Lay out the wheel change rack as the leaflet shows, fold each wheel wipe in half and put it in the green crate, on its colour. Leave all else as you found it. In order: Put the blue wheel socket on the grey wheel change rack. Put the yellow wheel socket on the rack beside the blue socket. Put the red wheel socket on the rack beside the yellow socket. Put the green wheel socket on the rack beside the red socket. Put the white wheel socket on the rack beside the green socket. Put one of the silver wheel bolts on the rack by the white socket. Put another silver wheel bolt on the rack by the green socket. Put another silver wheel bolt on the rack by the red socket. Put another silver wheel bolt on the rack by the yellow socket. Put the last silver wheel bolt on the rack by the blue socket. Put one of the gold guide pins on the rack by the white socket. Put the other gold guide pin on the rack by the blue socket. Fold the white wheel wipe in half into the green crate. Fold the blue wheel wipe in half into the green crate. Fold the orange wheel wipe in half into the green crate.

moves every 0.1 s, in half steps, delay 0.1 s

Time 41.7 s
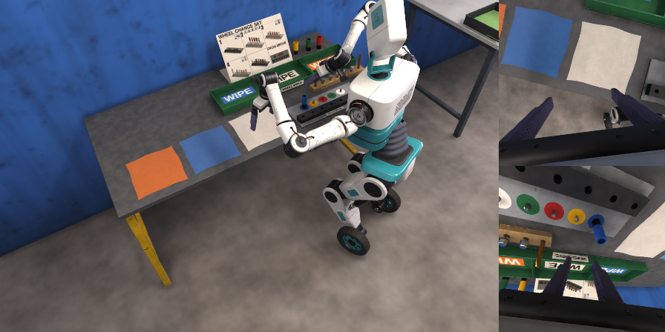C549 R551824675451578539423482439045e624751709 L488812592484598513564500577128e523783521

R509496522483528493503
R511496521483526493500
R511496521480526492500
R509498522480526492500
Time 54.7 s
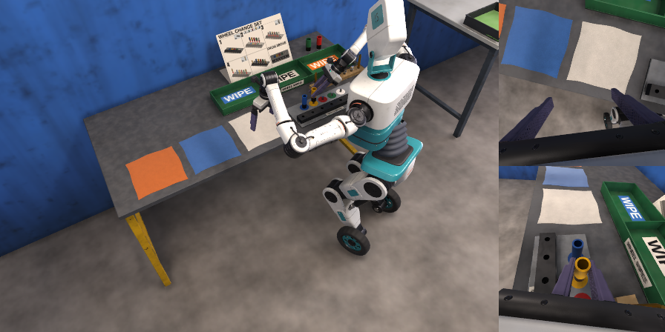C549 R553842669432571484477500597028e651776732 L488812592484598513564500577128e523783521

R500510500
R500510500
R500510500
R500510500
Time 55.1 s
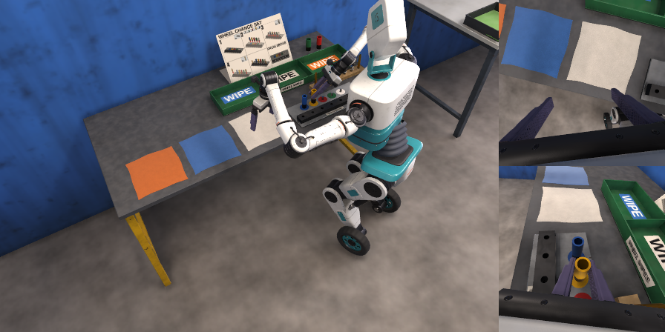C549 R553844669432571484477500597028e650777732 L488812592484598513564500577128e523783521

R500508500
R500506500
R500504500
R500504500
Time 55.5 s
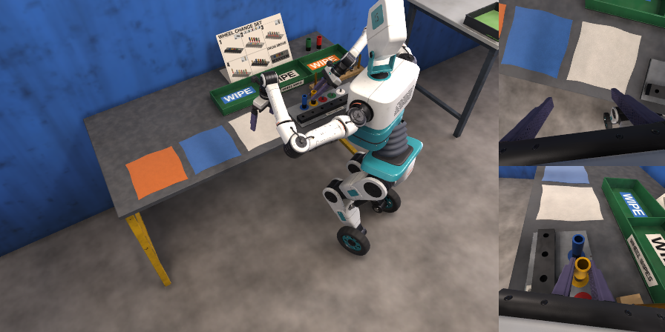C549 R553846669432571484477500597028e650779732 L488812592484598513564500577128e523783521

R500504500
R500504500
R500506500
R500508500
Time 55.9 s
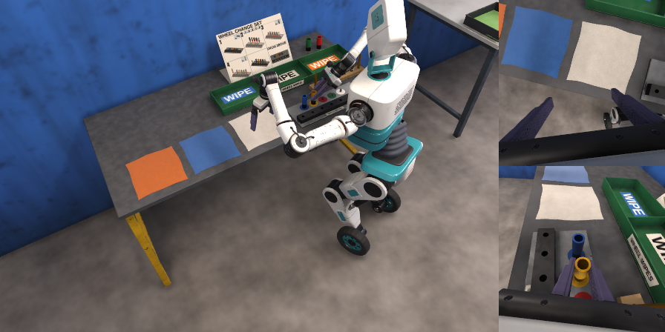C549 R553847669432571484477500597028e650780733 L488812592484598513564500577128e523783521

R500500500
hold
hold
hold
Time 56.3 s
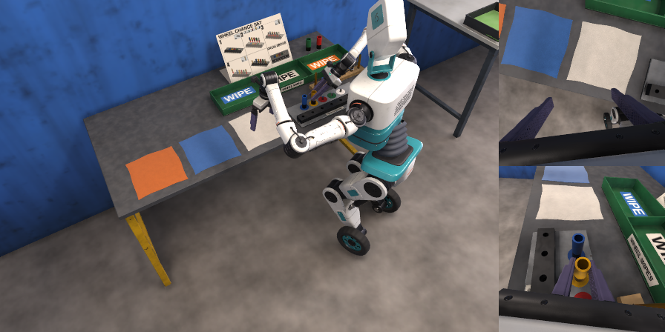C549 R553847669432571484477500597028e650780733 L488812592484598513564500577128e523783521

hold
hold
R500500500500500500516
hold
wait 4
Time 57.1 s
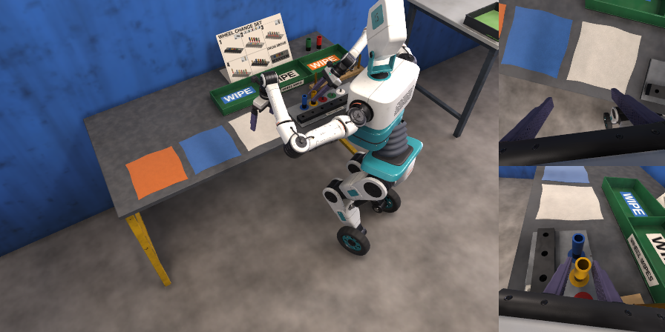C549 R553847669432571484477500597044e650780733 L488812592484598513564500577128e523783521

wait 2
R502488499
R504474498
R506458499
R505446502
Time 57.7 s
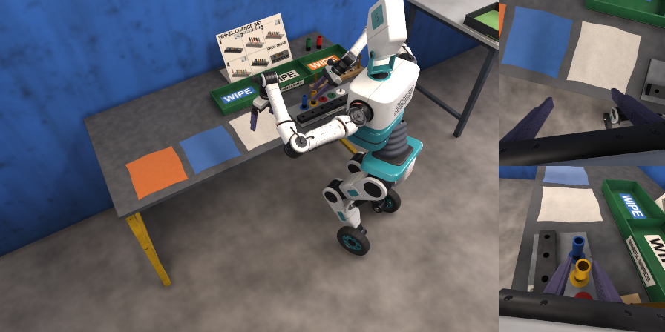C549 R554843669432571484477500597044e650778732 L488812592484598513564500577128e523783521

R506442504e525460492
R506438508e529460492
R509438518500504500500e535468494
R511442530500508500500e540476495
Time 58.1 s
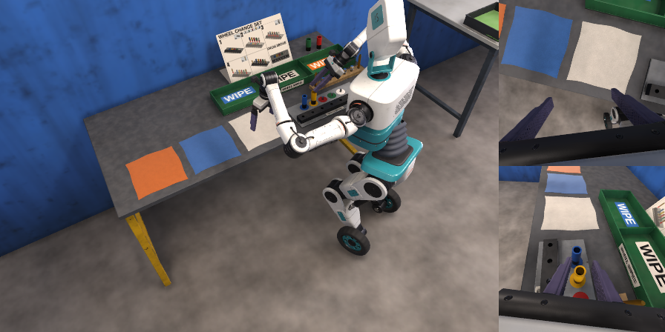C549 R555829670431571484477500597044e656770731 L488812592484598513564500577128e523783521

R509456554500514500500
R511470575500520500504
R513484588500524500500
R513490592500526500500
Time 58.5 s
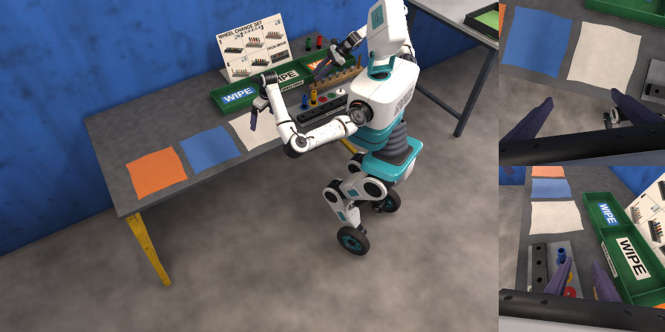C549 R558820684430571493489500599044e666768730 L488812592484598513564500577128e523783521

R513494592500526500500e542510499
R512494590500526500505
R512494590500526500500
R515496591502526499497
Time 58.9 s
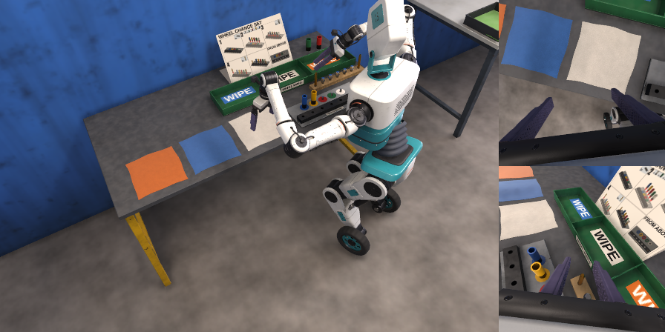C549 R561819704430571506509501600049e676771731 L488812592484598513564500577128e523782521

R516496588502526499500
R515498587500526500500
R517504586500526500500e518506495
R517506586500526500500
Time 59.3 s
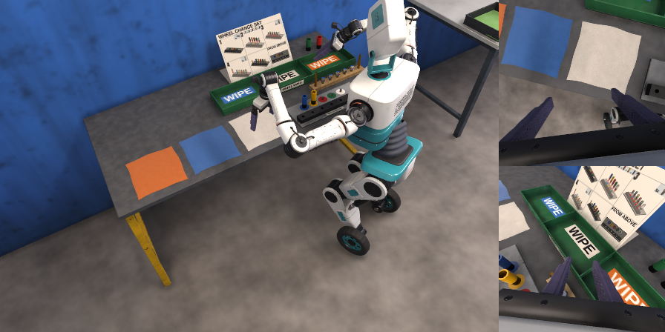C549 R564818724432571520528501596046e682775730 L488812592484598513564500577128e523782521

R516504584502524499500
R517506586502524499500
R516510584500524500504
R514512580500524500500
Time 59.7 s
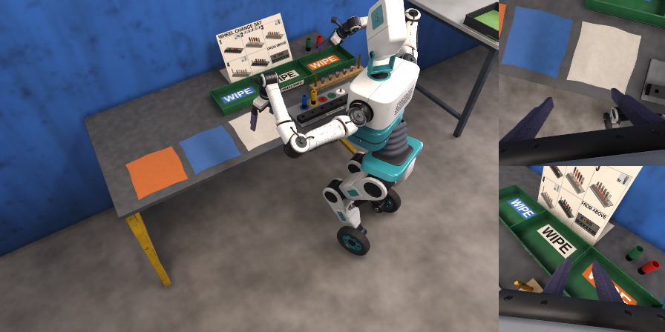C549 R568820743437571532546500589046e684777730 L488812592484598513564500577128e523783521

R516516580500524500500
R516518580503522501500e498502501
R517518579503522501505e498500501
R518518576500522500500
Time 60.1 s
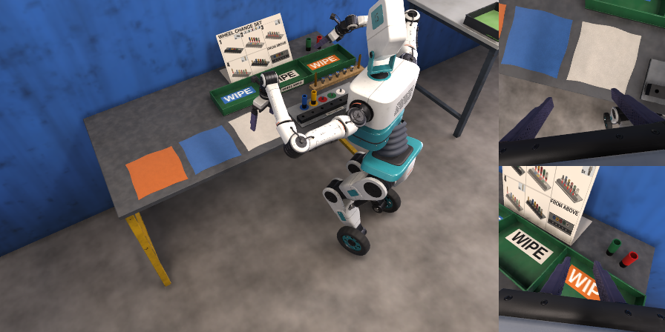C549 R571824761444571542560500580051e684778730 L488812592484598513564500577128e523783521

R518520576500522500497
R517520574500522500500
R517518574500522500500
R517520574502522499500
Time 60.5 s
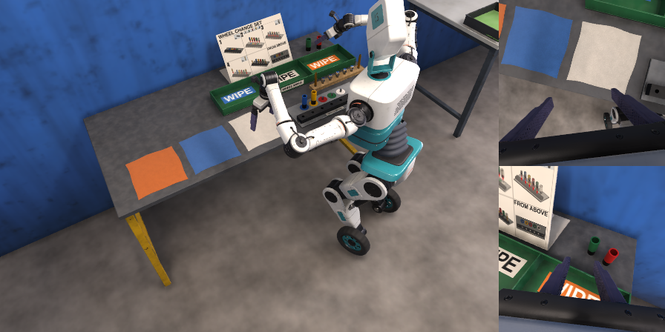C549 R575828777452571551573501568051e683780731 L488812592484598513564500577128e523783521

R517520574502522499500e479498504
R516520571501522502500e478496505
R515516564501518502500
R515514555500516500500
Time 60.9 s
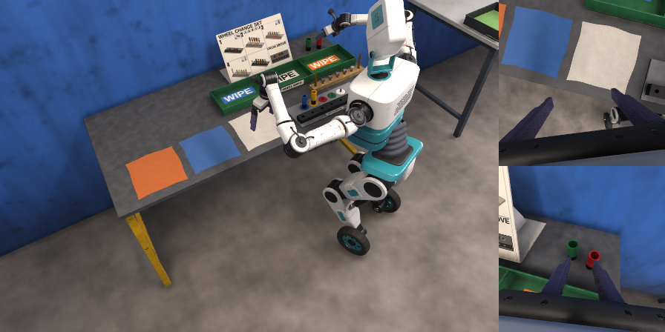C549 R579832794460571558583501555048e678780732 L488812592484598513564500577128e523783521

R510510542502512499500
R506506529502508499500
R503502514
R500500504501502502500
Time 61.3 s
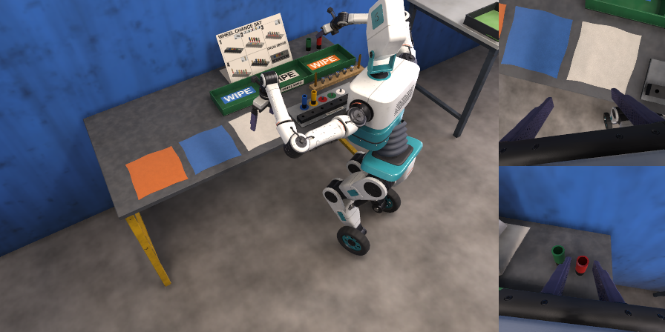C549 R581835802466571561587500549048e674780733 L488812592484598513564500577128e523782521

R500500500
hold
R500502500
R497508504
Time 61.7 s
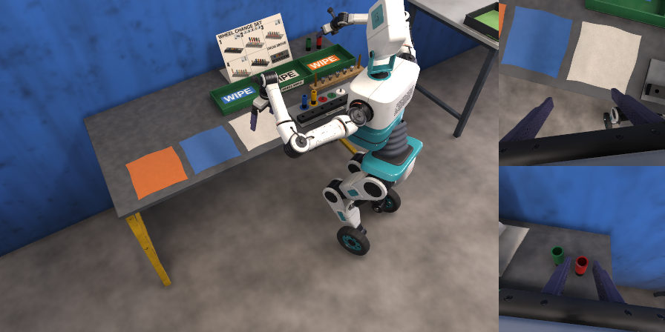C549 R581835802465571562588501548048e674780733 L488812592484598513564500577128e523782521

R497516508
R496524513
R492528515
R491534518
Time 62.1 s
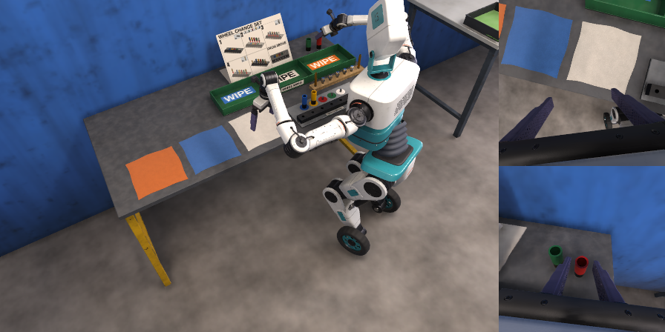C549 R580839804465571562588501548048e672781734 L488812592484598513564500577128e523782521

R491536518
R492534515
R491526513500502500500
R495520512
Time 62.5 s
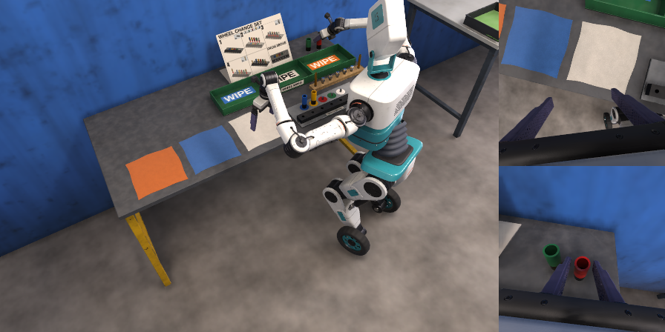C549 R578846808466571562588501548048e668784734 L488812592484598513564500577128e523782521

R496514506
R500506504
R501502502
hold
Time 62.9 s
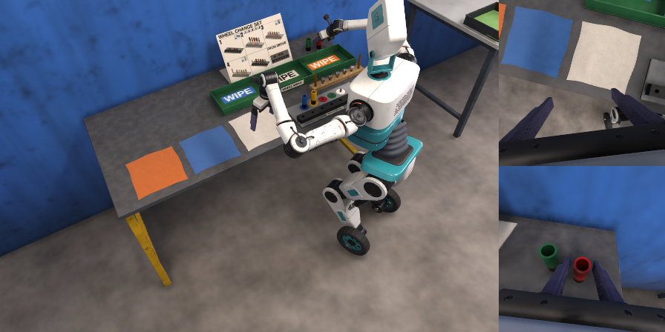C549 R577849809466571562588501547048e666785735 L488812592484598513564500577128e523782521

R500500500
R500500500500500500460
R500500500500500500460
R500500500500500500460
hold
R500500500500500500471
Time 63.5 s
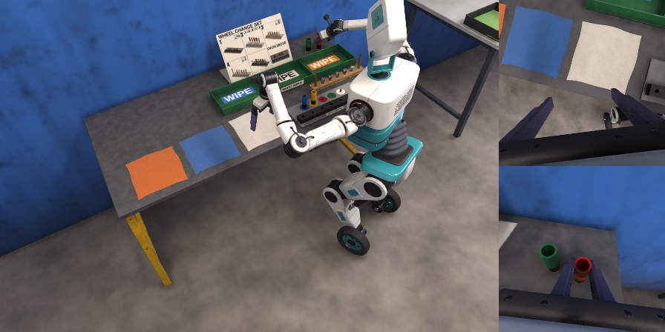C549 R577849809466571562588501547029e666786735 L488812592484598513564500577128e523782521

hold
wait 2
R501488497
R503474496e505484497
R504454494
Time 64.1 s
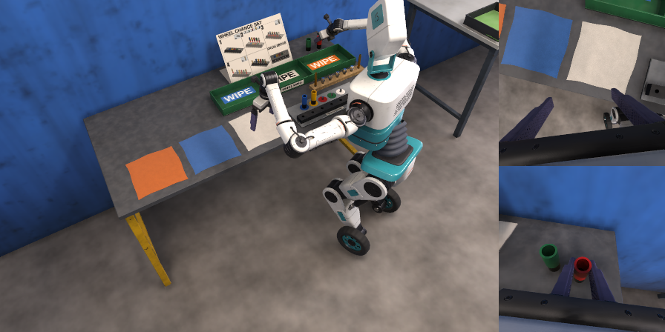C549 R577847809466571562588501547029e666785735 L488812592484598513564500577128e523782521

R505444488
R504438487
R503438485499498498500
R503436476500494500500
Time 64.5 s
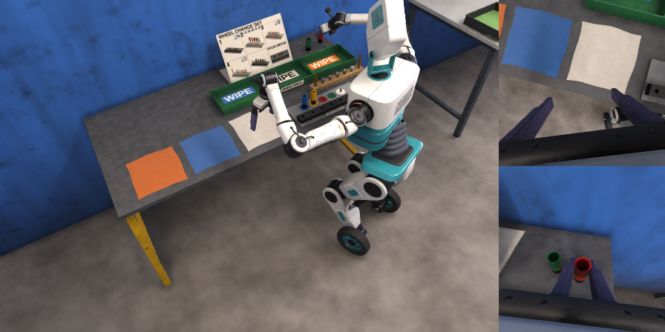C549 R578835807466571562588501548029e669781734 L488812592484598513564500577128e523783521

R502438461500490500500
R496448444500484500500
R491460429500476500500e536488491
R488472419500472500500
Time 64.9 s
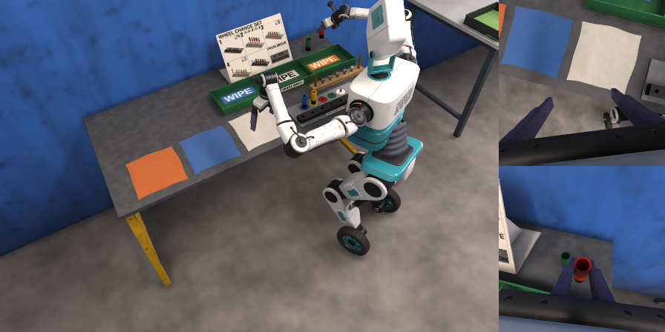C549 R578823796460571558583500556029e675778732 L488812592484598513564500577128e523783521

R486478411500470500500
R483482410500470500500
R483484410499470498500
R483484410497468499500
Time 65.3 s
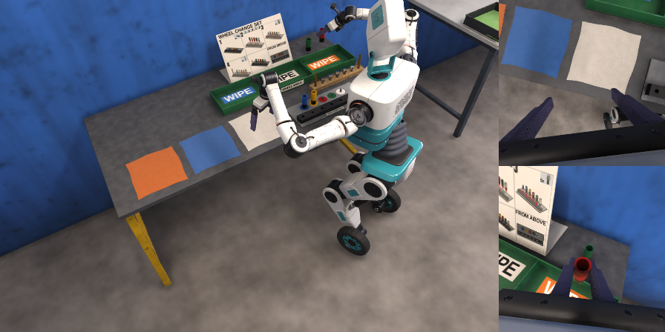C549 R575818777448571548568500573029e683778731 L488812592484598513564500577128e523783521

R485484409498468501500
R488484410498468501500e520498495
R488486410500468500500e515496495
R490488409500470500500e512498494
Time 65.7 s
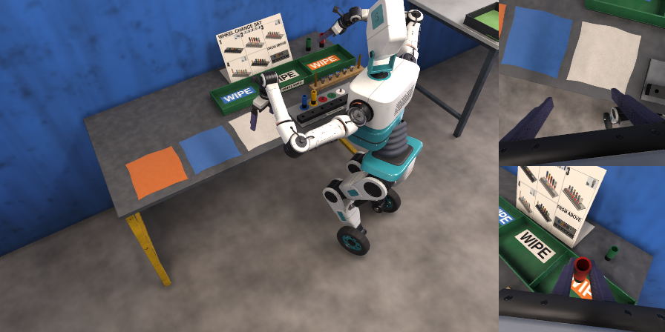C549 R572814757438571534548500588029e688778729 L488812592484598513564500577128e523782521

R491492408497470499500
R490490406497468499500
R489492407500468500500
R490498406500470500500
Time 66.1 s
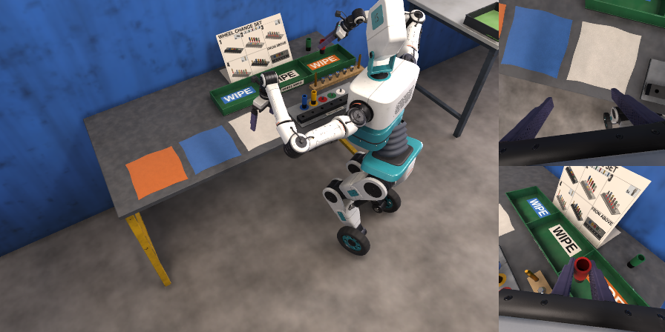C549 R570812736432571518526500596029e690778728 L488812592484598513564500577128e523783521

R492500405498470501500
R493502407498470501500
R493502407500470500500e489488501
R496504408500470500500e487486502
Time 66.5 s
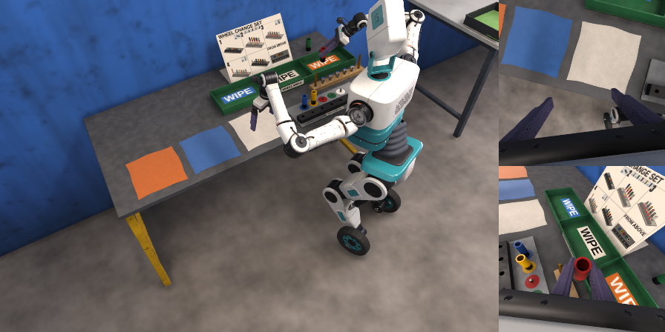C549 R569812715430571503504500600029e689778729 L488812592484598513564500577128e523783521

R497504410500470500500e484490504
R497506410498470501500e477490503
R496506408497470499500
R495506411500470500500
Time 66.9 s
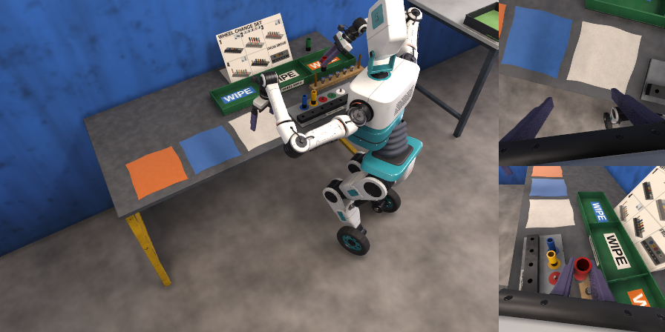C549 R568814695431571486481500598029e685775729 L488812592484598513564500577128e523782521

R495514415500472500500
R496530430498478501500
R498544452498484501500
R502552472500490500500
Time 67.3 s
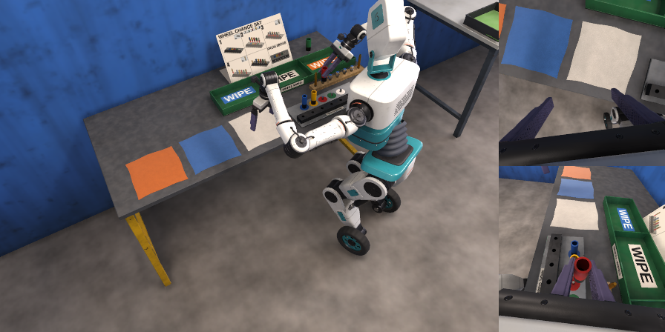C549 R567819678435571474463500593029e678773731 L488812592484598513564500577128e523782521

R501554488500496500500e493510504
R501554497
R503552501
R503548501
